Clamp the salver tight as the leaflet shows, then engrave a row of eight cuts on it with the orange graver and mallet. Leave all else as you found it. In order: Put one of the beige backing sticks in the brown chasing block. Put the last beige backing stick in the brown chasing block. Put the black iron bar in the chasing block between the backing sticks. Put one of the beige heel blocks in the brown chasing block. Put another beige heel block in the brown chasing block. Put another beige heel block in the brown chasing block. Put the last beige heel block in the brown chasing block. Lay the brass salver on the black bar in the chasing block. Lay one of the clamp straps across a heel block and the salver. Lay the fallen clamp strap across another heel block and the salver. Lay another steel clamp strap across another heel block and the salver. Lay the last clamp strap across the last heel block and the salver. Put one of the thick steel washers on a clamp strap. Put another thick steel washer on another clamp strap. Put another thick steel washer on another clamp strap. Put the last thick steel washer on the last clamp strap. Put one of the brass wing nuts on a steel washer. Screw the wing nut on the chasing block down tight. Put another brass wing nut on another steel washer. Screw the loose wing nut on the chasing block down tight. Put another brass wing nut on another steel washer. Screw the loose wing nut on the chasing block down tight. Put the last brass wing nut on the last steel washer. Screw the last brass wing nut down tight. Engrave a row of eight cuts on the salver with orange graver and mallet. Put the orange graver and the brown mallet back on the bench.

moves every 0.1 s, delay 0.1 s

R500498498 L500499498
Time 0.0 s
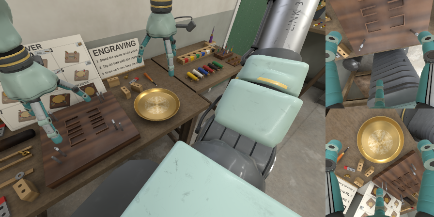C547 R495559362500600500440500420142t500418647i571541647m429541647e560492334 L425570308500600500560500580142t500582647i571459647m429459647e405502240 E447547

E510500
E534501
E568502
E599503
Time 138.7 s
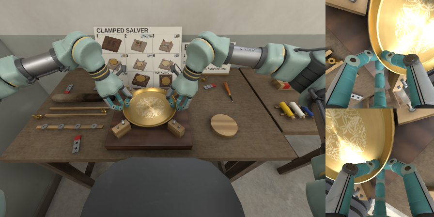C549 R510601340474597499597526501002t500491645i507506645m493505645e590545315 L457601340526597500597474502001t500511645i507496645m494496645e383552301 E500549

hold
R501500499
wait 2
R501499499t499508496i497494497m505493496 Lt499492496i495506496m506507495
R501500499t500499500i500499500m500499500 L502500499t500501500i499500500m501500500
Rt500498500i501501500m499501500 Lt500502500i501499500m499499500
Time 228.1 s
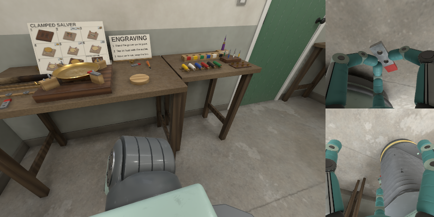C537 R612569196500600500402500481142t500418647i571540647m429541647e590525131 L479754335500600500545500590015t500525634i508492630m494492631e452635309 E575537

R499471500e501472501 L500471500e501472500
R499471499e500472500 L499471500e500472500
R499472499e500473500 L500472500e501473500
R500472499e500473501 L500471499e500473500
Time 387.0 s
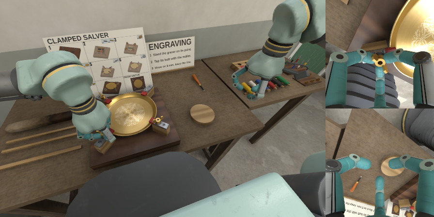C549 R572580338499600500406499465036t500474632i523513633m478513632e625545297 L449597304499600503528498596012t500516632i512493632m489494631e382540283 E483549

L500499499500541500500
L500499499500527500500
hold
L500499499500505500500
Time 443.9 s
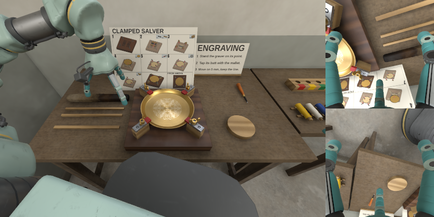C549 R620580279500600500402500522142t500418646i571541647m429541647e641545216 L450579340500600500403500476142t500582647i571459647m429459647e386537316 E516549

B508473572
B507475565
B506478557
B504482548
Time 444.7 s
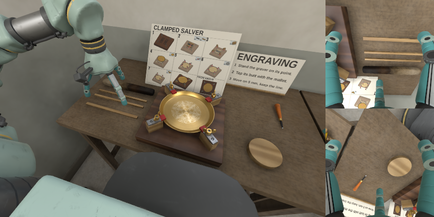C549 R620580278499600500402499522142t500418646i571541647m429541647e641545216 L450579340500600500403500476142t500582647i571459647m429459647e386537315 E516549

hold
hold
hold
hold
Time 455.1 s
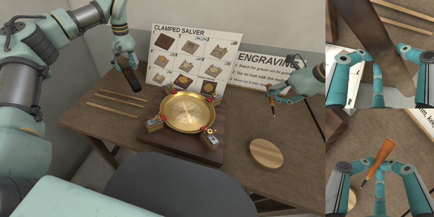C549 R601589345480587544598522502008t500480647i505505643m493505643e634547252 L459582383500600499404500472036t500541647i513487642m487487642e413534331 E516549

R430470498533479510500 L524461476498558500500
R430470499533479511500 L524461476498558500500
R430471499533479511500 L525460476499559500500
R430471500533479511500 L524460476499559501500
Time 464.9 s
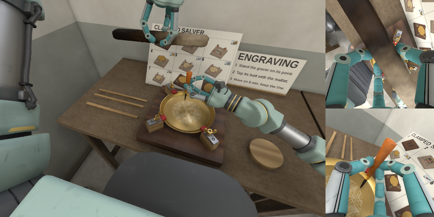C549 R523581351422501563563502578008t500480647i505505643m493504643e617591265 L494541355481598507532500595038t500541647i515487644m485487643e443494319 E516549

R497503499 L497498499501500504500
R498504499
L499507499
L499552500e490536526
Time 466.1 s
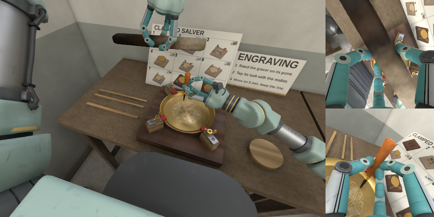C549 R522582352422501563563501578008t500480647i505505643m493504643e616592266 L493542355477597508532500595038t500541647i516487644m485487643e444494319 E516549

hold
hold
L499497497501500500500
hold
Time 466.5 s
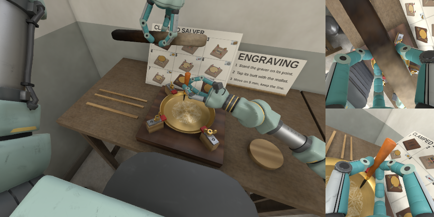C549 R522583352422502563563502578008t500480647i505505643m493504643e616592265 L493541355477597507532500595038t500541647i516487644m485487643e444494318 E516549

R499495497 L499498498501500501500
R498493498 L499498500501500502500
R497492499 L499499500501500503500
R495495500 L498498499501500503500
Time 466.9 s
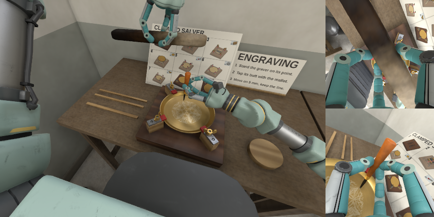C549 R522582351422502563563502578008t500480647i505505643m493504643e616592265 L493541356476597508532500595038t500541647i516487644m485487643e445493318 E516549

R495499500 L498498499502500504500
R496503500
R497504499 L499498499501500503500
L499504499
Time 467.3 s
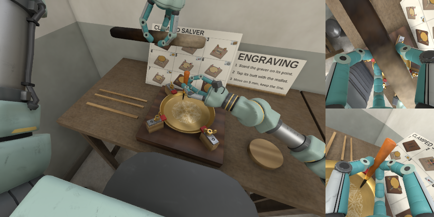C549 R521582352422501563563501578008t500480647i505505643m493504643e615593266 L492541356472596510532500595038t500541647i516487644m485487643e446493317 E516549

L499547499
L499600500
L498602499
L499519499e497516510
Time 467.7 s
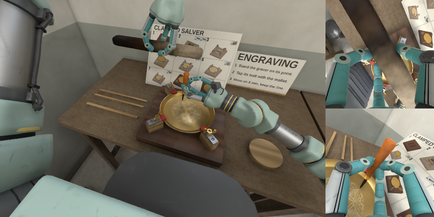C549 R521582352422501563563501578008t500480647i505505643m493504643e615593266 L492560357470595510532500595038t500541647i516487644m485487643e443506327 E516549

L499422498
L501396495
L501427493
hold
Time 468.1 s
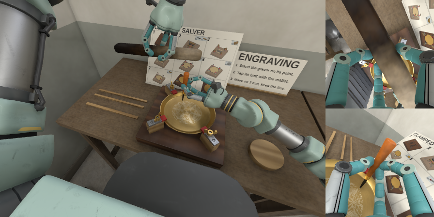C549 R521582352422501563563501578008t500480647i505505643m492504643e615593266 L492545356471595510532500595039t500541647i516487644m484487644e446494318 E516549

L499492501500500500500
hold
hold
L499497497
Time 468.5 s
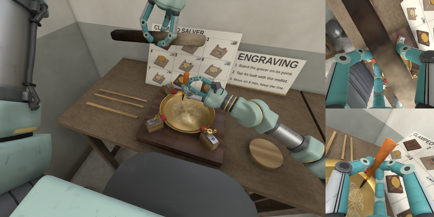C549 R521583352422502563563502578008t500480647i505505643m492504643e615593265 L492542356471595509532500595039t500541647i516487644m484487644e447493317 E516549

hold
R499496498 L499498498
R499493499 L498499500501500501500
R497492500 L497499500501500502500
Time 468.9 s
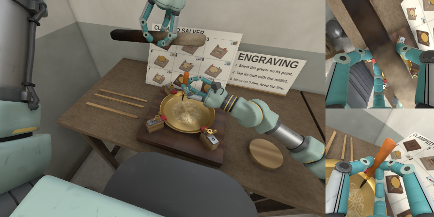C549 R521582352422501563563501578008t500480647i505505643m492504643e615593266 L492541356471595510532500595039t500541647i516487644m484487644e447493317 E516549

R494494500 L497499500501500503500
R494499499 L497499499
R496503499 L497499499501500502500
R498504499
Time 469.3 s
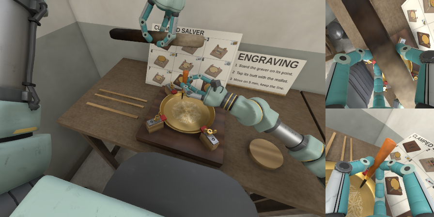C549 R520581352422501563563501578008t500480647i505505643m492504643e614594267 L491542356469594511532500595039t500541647i516487644m484487644e447492317 E516549

L499502499501500501500
R498501498 L499544499
L499599500
L499603500
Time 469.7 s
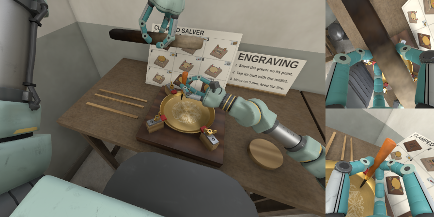C549 R519582352422501563563501578008t500480647i505505643m492504643e614594267 L491549357468594512532500595039t500541647i516487644m484487644e445499323 E516549

L499518499
R499498499 L500421498
L501397495i498523492
L501430493
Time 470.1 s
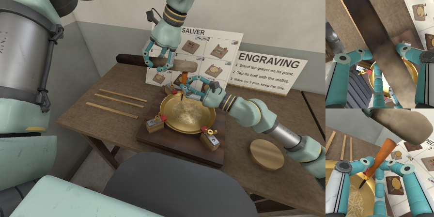C549 R519583352422502563563502578008t500480647i505505643m492504643e614594265 L491553357467594511532500595039t500541647i516487644m484487644e446495318 E516549

L500473496
hold
hold
hold
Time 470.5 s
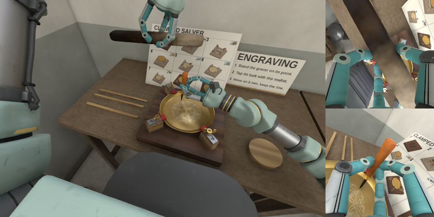C549 R519583352422501563563502578008t500480647i505505643m492504643e614594267 L491542357468594511532500595039t500541647i516487644m484487644e448492317 E516549

hold
R499494497 L499498497
R499492498 L498499498
R496492500 L497501499
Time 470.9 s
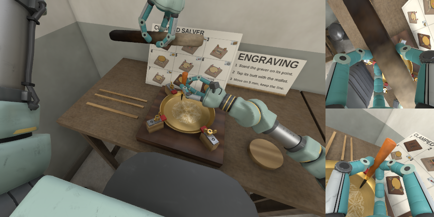C549 R519582352422501563563501578008t500480647i505505643m492504643e614594267 L491542356468594511532500595039t500541647i516487644m484487644e447492317 E516549

R494495500 L496501499
R494500500 L496501499
R496503499 L496500498
R498504499
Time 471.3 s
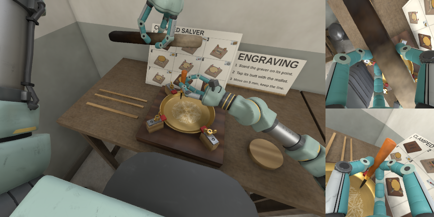C549 R518581353422502563563502578008t500480647i505505643m492504643e613595267 L490543356468594511532500595039t500541647i516487644m484487644e446492317 E516549

L498508498e498510508
L499557500e491539528
L499613500e486573547
L499584500
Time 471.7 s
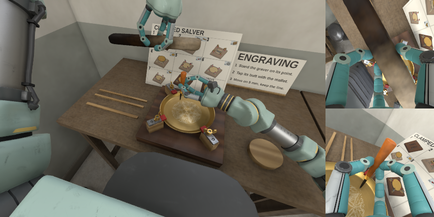C549 R518582353422501563563501578008t500480647i505505643m492504643e613595268 L490552357467594512532500595039t500541647i516487644m484487644e443502324 E516549

R499499500 L499485499
L500404497
L501404493
L501445493
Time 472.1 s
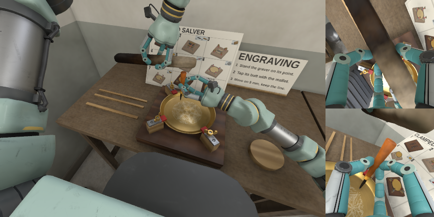C549 R518583352422502563563502578008t500480647i505505643m492504643e613595266 L489551356468594511532500595039t500541647i516487644m484487644e445495318 E516549

hold
hold
L499499501
hold
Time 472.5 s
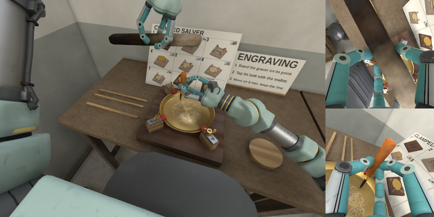C549 R518583353422502563563502578008t500480647i505505643m492504643e613595267 L490543357468594511532500595039t500541647i516487644m484487644e446493317 E516549

hold
R499495497 L499498497
R499492498 L499500499
R497492500 L498501500
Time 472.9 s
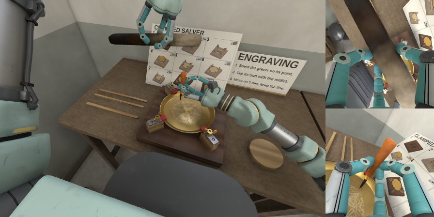C549 R518582353422501563563501578008t500480647i505505643m492504643e613595267 L489543356468594511532500595039t500541647i516487644m484487644e445493317 E516549

R495495501 L498502500
R494500500 L497501500
R496503499 L497501499
R498504498 L498500499
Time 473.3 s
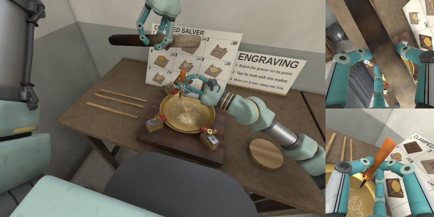C549 R517581353422502563563502578008t500480647i505505643m492504643e612595268 L489544357468594511532500595039t500541647i516487644m484487644e445493318 E516549

L499509499
R499501499 L499560500
L499615500e487575546
L499578500
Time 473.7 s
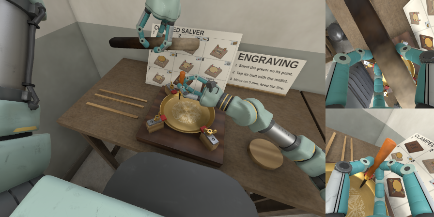C549 R517582353422501563563501578008t500480647i505505643m492504643e612596268 L489554357467594511532500595039t500541647i516487644m484487644e442503325 E516549

L499477499
L501402497
L501408493
L501451493
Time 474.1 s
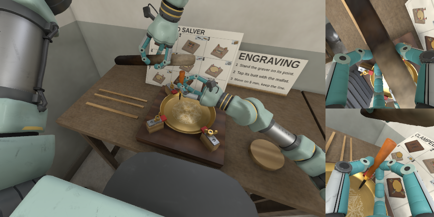C549 R517582353422502563563502578008t500480647i505505643m492504643e612596267 L489551357468594511532500595039t500541647i516487644m484487644e444495319 E516549

hold
hold
hold
hold
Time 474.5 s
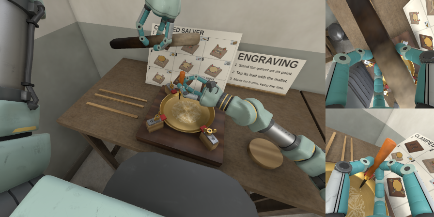C549 R517582353422502563563502578008t500480647i505505643m492504643e612596268 L489545357468594511532500595039t500541647i516487644m484487644e445494318 E516549

hold
R499492497
R499486498
R499482499
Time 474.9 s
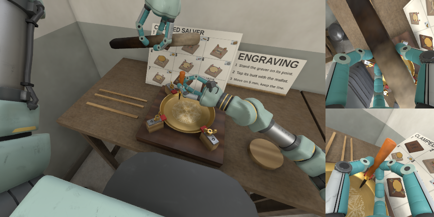C549 R517581353422501563563502578008t500480647i505505643m492504643e612595268 L489544357468594511532500595039t500541647i516487644m484487644e445493318 E516549

R499482499
R499486498
hold
hold
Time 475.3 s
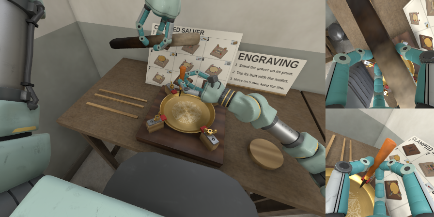C549 R517577353422502563563501578008t500480647i505505643m492504643e612594269 L489544357468594511532500595039t500541647i516487644m484487644e445493318 E516549

hold
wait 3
R499499500
hold
hold
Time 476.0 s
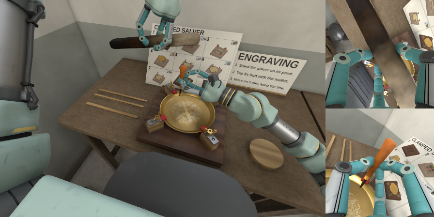C549 R517576353422501563563501578008t500480647i505505643m492504643e612594269 L489544357468594511532500595039t500541647i516487644m484487644e445493318 E516549

hold
hold
Ri497483493m503486495 L489497502500500498500
R500496499 L477497506499500495500
R502488498 L460497512497500492500
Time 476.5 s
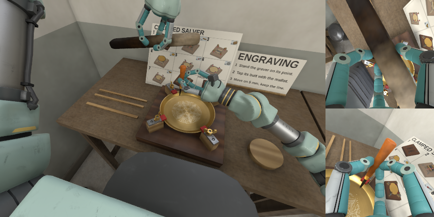C549 R517576353422501563563502578008t500480647i505505643m492504643e612594270 L487544357469594511532500595039t500541647i516487644m484487644e441494318 E516549

R507478496 L448499515496500489500
R518469492e520471496 L442506510495500486500
R531467487499500499500 L443515500495500485500
R543471483492504498500 L454526484495500485500
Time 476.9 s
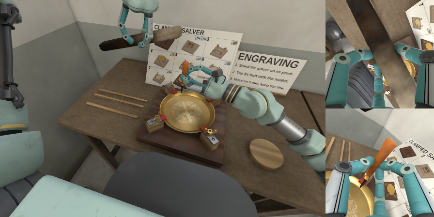C549 R521570352422502563563501578008t500480647i505505643m492504643e617586268 L472546361481598506532500595039t500541647i516487644m484487644e421499318 E516549

R550479479484509496500 L467534471496500486500
R554488477476515494500 L480533468496500488500
R556497477470520492500 L488526472497500491500
R558502477466522492500 L494515482
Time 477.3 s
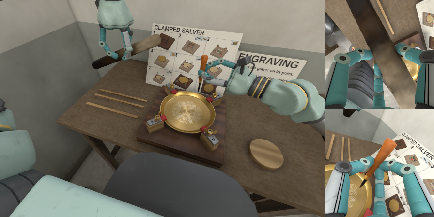C549 R538564346430518569571512570008t500480647i505505643m492504643e628575259 L461557353497600501532500595039t500541647i516487644m484487644e402511317 E516549

R559505478465524491500
R559506479464523491500
R558506479464523491500
R558506478464523491500
